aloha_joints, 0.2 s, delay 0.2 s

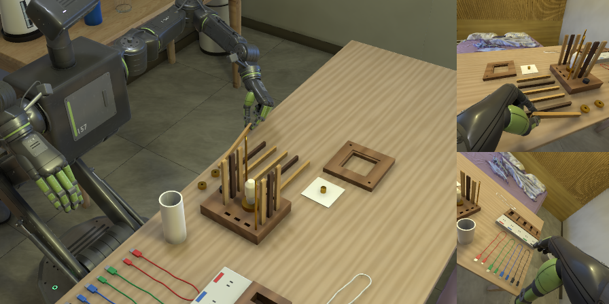R joints 7 115 30 117 -71 78 -142, 367 -325 307, 0 0 -100, 100 0 0, 96, tips 15 -12 123, 21 106 124, 4 106 125, -13 107 122, -28 104 102. L joints 81 100 -89 118 114 -37 16, 392 337 74, 0 -60 -80, -100 -1 0, 0, tips 15 -38 124, 16 -55 125, 7 -45 63, -10 -43 56, -22 -42 51. Torso joints 256. Base. Camera 1195 -808 1128, -47 61 -64, 80 59 -3
[1.407, 1.746, -1.545, 2.057, 1.991, -0.644, 0.287, 0.00, 0.015, -0.038, 0.124, 0.016, -0.055, 0.125, 0.007, -0.045, 0.063, -0.010, -0.043, 0.056, -0.022, -0.042, 0.051, 0.120, 2.012, 0.529, 2.036, -1.245, 1.369, -2.483, 1.00, 0.015, -0.012, 0.123, 0.021, 0.106, 0.124, 0.004, 0.106, 0.125, -0.013, 0.107, 0.122, -0.028, 0.104, 0.102, 0.256, 0.000, 0.000, 0.000]

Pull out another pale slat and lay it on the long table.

[1.362, 1.728, -1.638, 1.995, 2.079, -0.551, 0.117, 0.00, 0.018, -0.054, 0.118, 0.019, -0.040, 0.119, 0.007, -0.045, 0.063, -0.010, -0.043, 0.056, -0.021, -0.041, 0.051, 0.120, 2.012, 0.528, 2.036, -1.246, 1.369, -2.483, 1.00, 0.015, -0.012, 0.123, 0.021, 0.106, 0.124, 0.004, 0.106, 0.125, -0.013, 0.107, 0.122, -0.028, 0.104, 0.102, 0.256, 0.000, 0.000, 0.000]
